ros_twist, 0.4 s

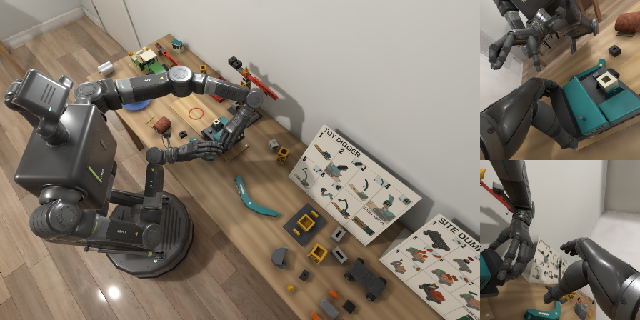R 455 101 182, 87 0 -50, 50 0 87, 96, tips 15 -12 123, 21 106 124, 4 106 125, -13 107 122, -28 104 102. L 532 226 105, -5 -1 -100, 77 64 -5, 96, tips 15 19 120, 22 -110 122, 4 -108 125, -13 -103 122, -28 -100 105. Base. Camera 544 -479 1138, 2 49 -87, 100 -3 0

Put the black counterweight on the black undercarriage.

right_twist: {linear: {x: 0.000, y: 0.000, z: 0.000}, angular: {x: 0.00, y: 0.00, z: 0.00}}
right_gripper: {position: 0.096}
right_thumb: {thumb_x: 0.000, thumb_y: 0.000, thumb_z: 0.000}
right_index: {index_x: 0.000, index_y: 0.000, index_z: 0.000}
right_middle: {middle_x: 0.000, middle_y: 0.000, middle_z: 0.000}
right_ring: {ring_x: 0.000, ring_y: 0.000, ring_z: 0.000}
right_little: {little_x: 0.000, little_y: 0.000, little_z: 0.000}
left_twist: {linear: {x: -0.002, y: -0.001, z: -0.012}, angular: {x: 0.00, y: 0.00, z: 0.00}}
left_gripper: {position: 0.096}
left_thumb: {thumb_x: 0.000, thumb_y: 0.000, thumb_z: 0.000}
left_index: {index_x: 0.000, index_y: 0.000, index_z: 0.000}
left_middle: {middle_x: 0.000, middle_y: 0.000, middle_z: 0.000}
left_ring: {ring_x: 0.000, ring_y: 0.000, ring_z: 0.000}
left_little: {little_x: 0.000, little_y: 0.000, little_z: 0.000}
cmd_vel: {linear: {x: 0.000, y: 0.000}, angular: {z: 0.000}}
